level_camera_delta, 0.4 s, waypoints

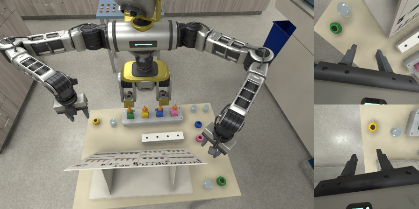R -321 627 389, 0 100 0, 96 0 26, 52. L 231 667 263, -7 100 -5, -65 0 76, 53. Base. Camera 1614, 2 81 59, 100 -2 0

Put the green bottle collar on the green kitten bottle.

R500500500 L560559395496472502500 B500500500
